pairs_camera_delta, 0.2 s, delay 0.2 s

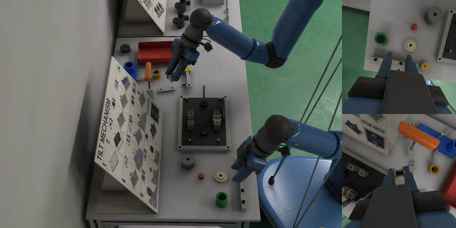R 6 -138 1721, -41 78 48, -58 -63 52, 26. L 199 176 1464, -39 61 69, 4 -74 67, 35. Base. Camera 1286, -4 -67 -74

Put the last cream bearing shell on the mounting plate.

R: position x=+42 y=+79 z=-67 rotation rx=+1.7 ry=-23.4 rz=-31.3 grip=-10 | L: position x=+0 y=+0 z=+0 rotation rx=+0.0 ry=+0.0 rz=+0.0 | base forward=+0 left=+0 turn_left=+0.0
